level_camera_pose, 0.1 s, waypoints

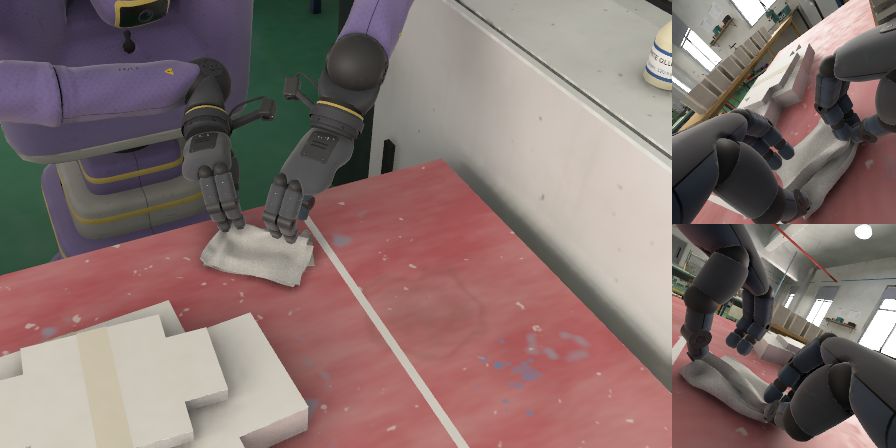R -106 612 712, 24 82 -51, -10 -51 -86, 0, tips 18 27 105, 26 38 105, 7 38 105. L -27 595 695, -9 99 -12, 41 14 90, 34, tips 17 -15 106, 26 -65 106, 7 -65 106. Camera 1451, 3 65 76, 100 -4 0
R473653428524582449490449414000t500500500i500500500m500500500 L493649424491599488541514590034t500500500i500500500m500500500

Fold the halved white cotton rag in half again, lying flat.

Rt500513496i500492495m500497498 L494647424493599491541511591034
